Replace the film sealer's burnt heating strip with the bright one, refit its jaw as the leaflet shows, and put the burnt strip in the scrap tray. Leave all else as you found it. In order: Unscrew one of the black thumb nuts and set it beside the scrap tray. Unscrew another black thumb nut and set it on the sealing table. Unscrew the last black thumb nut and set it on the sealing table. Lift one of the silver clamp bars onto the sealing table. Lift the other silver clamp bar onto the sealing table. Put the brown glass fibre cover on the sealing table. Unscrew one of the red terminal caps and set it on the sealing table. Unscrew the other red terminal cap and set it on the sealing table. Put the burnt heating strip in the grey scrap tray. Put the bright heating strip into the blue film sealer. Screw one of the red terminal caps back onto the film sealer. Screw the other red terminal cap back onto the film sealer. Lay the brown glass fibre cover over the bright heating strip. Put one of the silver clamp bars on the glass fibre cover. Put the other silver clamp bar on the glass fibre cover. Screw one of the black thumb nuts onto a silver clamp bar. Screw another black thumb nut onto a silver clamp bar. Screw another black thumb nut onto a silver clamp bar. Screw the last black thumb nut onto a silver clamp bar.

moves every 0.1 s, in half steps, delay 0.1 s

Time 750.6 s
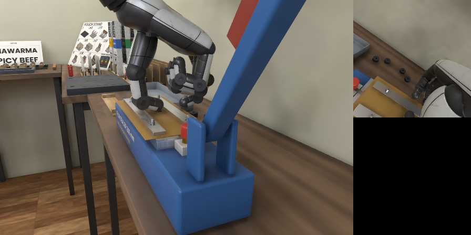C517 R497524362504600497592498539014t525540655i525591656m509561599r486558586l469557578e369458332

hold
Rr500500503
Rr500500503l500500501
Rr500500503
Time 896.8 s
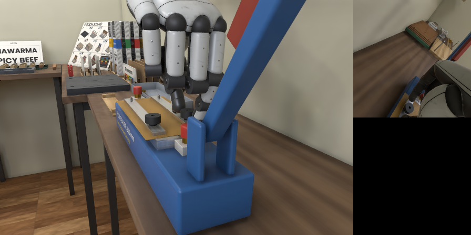C517 R506517346494600495553499415018t521539677i521595679m509562605r486557594l470557583e387459338

R496498497500424500500l500499501
R496498499500412498500
R498496498503422496500
R498496498503432496500
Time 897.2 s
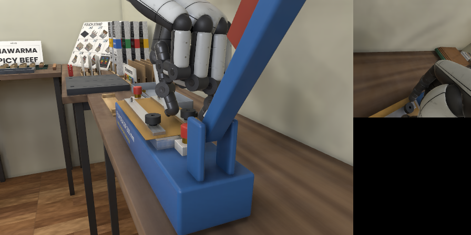C517 R505517346496600492586499449018t521539677i521595678m509562605r486557594l470555584e375458333

R498498498503438496500
R498498498503442496500
R498498498502444498500
R498496498502446498500
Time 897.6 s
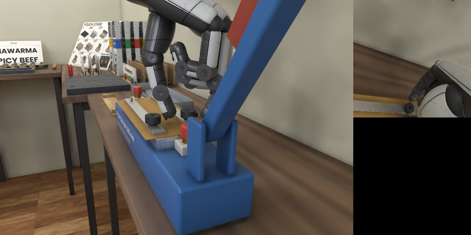C517 R504517346501600491600499500018t521539677i521595678m509562605r486557594l470555584e370458332

R500496498502444498500
R500498500502444498500
R500500500502444498500
R498498498504444501500
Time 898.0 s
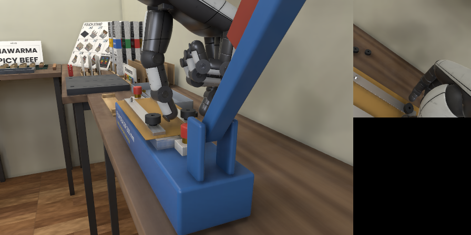C517 R503517345505600492591499541018t521539677i521595678m509562605r486557594l470555584e373458332

R498500498504438501500
R500500500502432500500
R500500500502428502500
R498500498502424502500
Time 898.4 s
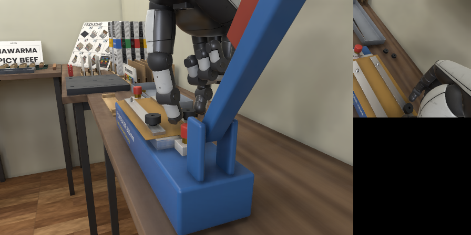C517 R503517344508600496562498579018t521539677i521595678m509562605r486557594l470555584e384458331

R498500498502420502500
R500498498501430504500
R502498500501444504500
R500500502501466504500
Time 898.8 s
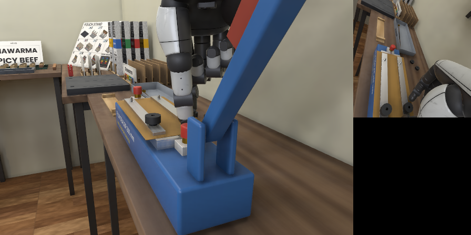C517 R504517342509600500512498599018t521539677i521595678m509562605r486557594l470555584e401463327

R498500502501486504500
hold
R498498500
Rt500502500i500497500
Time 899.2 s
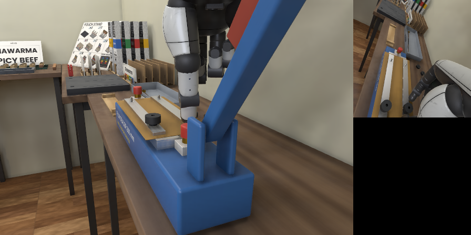C517 R504517342508600502502498600018t521539677i521595678m509562605r486557594l470555584e408466327

Rt500505500i500493500
Rt500505500
Rt500505500i501493500
Rt500504500i501493500
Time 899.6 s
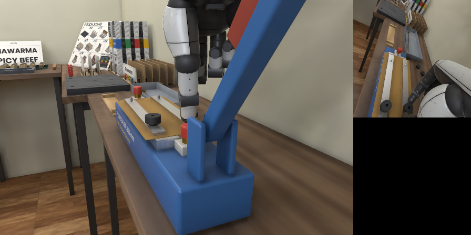C517 R504517342507600502502498600010t521544677i522589679m509562605r486557594l470555584e408466326

Rt500504500i500496500
Rt500502499i500495498r500500499
Rt500506498i501492497m500500497r500500497l501500498
Rt501510497i502488496m500499495r500500496l501501496
R498498498500516500500m500500495r500500496
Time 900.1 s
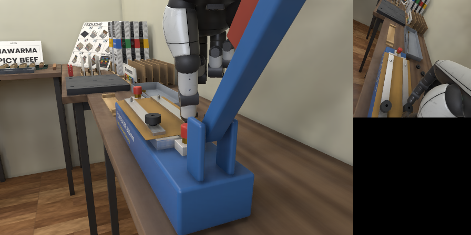C517 R504517343507600502502498600007t521546677i522586679m509562605r486557593l470555584e408466327

R496498497500538500500i502489497m500500495r500500496l501501496
R496498497498558498500m500500495r500500496l501501497
R496498499498574498500m500500496r500501496l500501497
R496498499500580498500m500500496r500501496l500501497
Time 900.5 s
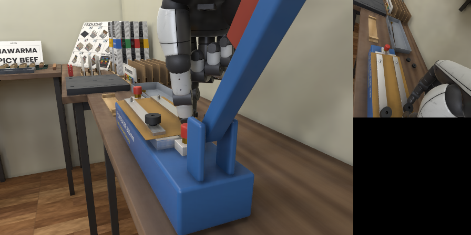C517 R504517343507600499533499594006t520547676i523586679m509562597r486557587l470557578e400463328

R496498499500578498500m500500496r500501496l500501497
R498498500499574496500t504509498m500500496r499501496l500501497
R498496500497568495500m500500496r499501497l500501497
R496496497499560496500
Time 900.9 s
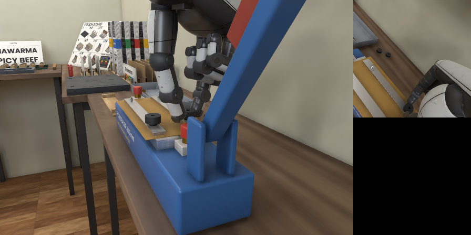C517 R503517344504600496579499561006t520547676i523585678m509562592r486559582l469559574e382458331

R496496497499558496500i501490497m500501497r500502498
R496496499498558498500
R498498502496556499500
R498498502496556499500
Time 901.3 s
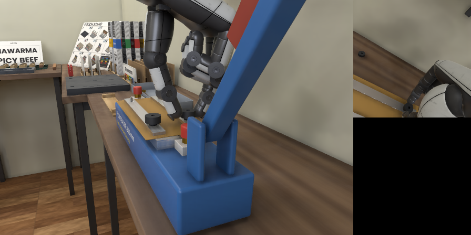C517 R504517345502600494598499522006t521547676i522586679m509563589r486560580l469559573e372458332

R498498502498554498500
R498498502498556500500
R498498500498560500500
R498498500498564500500
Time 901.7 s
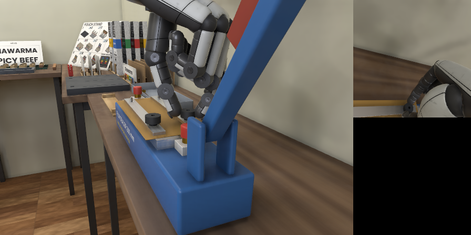C517 R504517346500600493598499480006t521547676i522586679m509563589r486560580l469559573e369458332

R498498500498572500500
R500500502498584502500
R500500502498586502500
R498500500497570504500
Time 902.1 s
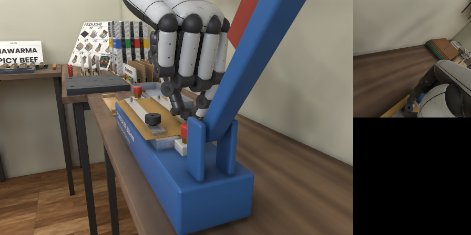C517 R506517346497600495571498430006t521547676i522585678m509563589r486560580l469559573e376458334

R498500500497546504500
R500500500497522504500
hold
R498500500
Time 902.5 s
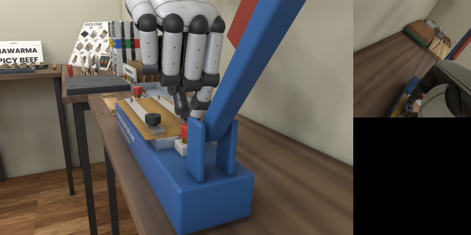C517 R506517346495600495548498412006t521547676i522585678m509563589r486560580l469559573e387459338

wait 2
Rt502506498i501492497m500501500
Rt501502499i500497499m500501500
Rt500499500i500501500m500499500
Rt500499500i500501500m500499500
R498498500t500498500i500502500
Rt500498500i500502500
Rt500495500i499506500m500500502r500499501l500499501
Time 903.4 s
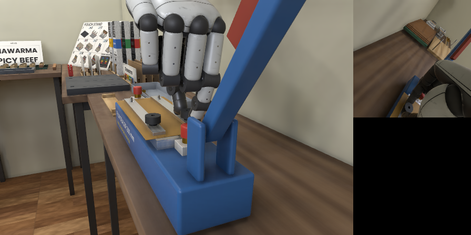C517 R506517346494600495549498413009t521545676i522587678m510563589r486560580l469559573e387459338

Rt500495500i499506500m500500506r500500505l500499502
Rm500496508r500499505l501497508
Rm499499509r500498510l501498505
hold
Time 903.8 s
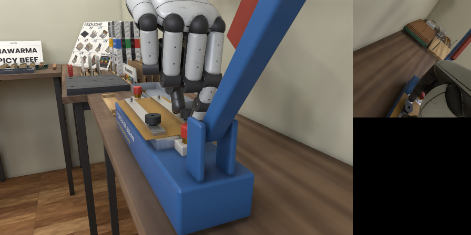C517 R506517346494600495549498413017t521540676i522594678m510561595r486560584l469557576e387459338

Rm500500504r500499506l500500502
R500498498500498500500m500500503
R500498500500482500500m500500503r500500502l500500502
R498498502500460500500m500500503l501500502
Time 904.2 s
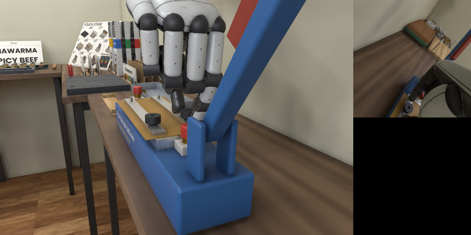C517 R506517346494600494549498413017t521540676i522595678m509560601r486557593l469556581e387459338

R496498499502432498500m500501503l501500502
R498498498502414498500l500500503
R498496498502418498500l500500502
R498496500503430496500
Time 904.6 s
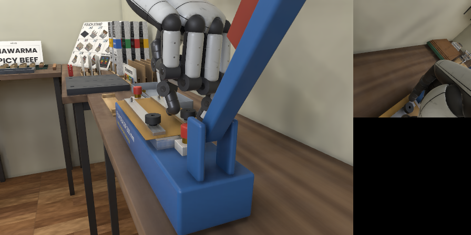C517 R505517346496600492583499444017t521539676i522595678m509561605r486557594l470556583e376458334

R498498500503436496500
R498498498503440496500
R498498498503444496500
R498498498502444498500
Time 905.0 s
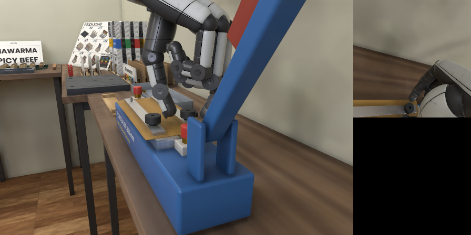C517 R504517346500600492600500490017t521539676i522595678m509561605r486557594l470556584e370458332

R498498498502446498500
R500498498502444498500
R500498500502444498500
R500500500502444498500
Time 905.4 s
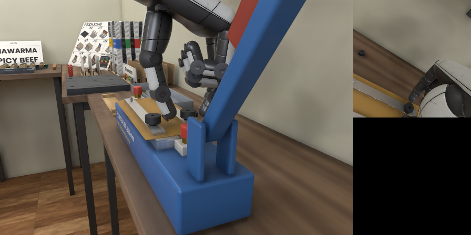C517 R503517345504600492595499532017t521539676i522595678m509561605r486557594l470556584e372458332

R498500500502440500500
R500500500502434502500
R500500500504432503500
R500500500504426503500
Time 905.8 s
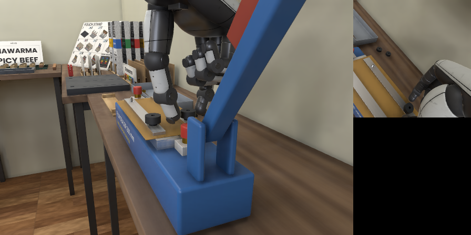C517 R503517344507600494571499571017t521539676i522595678m509561605r486557594l470556584e382458331

R500498500502420502500
R500500498502424502500
R500500500501436504500
R500500500501456504500
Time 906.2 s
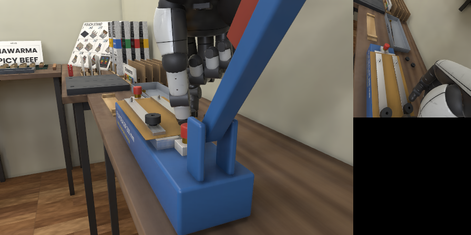C517 R503517343509600499522499598017t521539676i522595678m509561605r486557594l470556584e400462328

R500498502501480504500
hold
hold
hold
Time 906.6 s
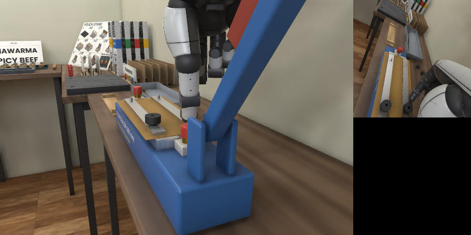C517 R504517343508600502502498600017t521539676i522595678m509561605r486557594l470556584e408466327

Rt500504501i500494500
hold
Rt500504500i500493499
Rt500506500i501493500
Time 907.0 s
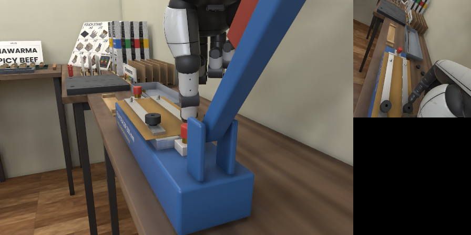C517 R504517343507600502502498600012t521543677i522590679m509562605r486557594l470556584e408466327

Rt500506500i501494500
Rt500501500i500499500
R498500500t500504498i500496498r500500499
Rt501508497i501492497m500500496r500500496l501500497
Rt501511497i501490497
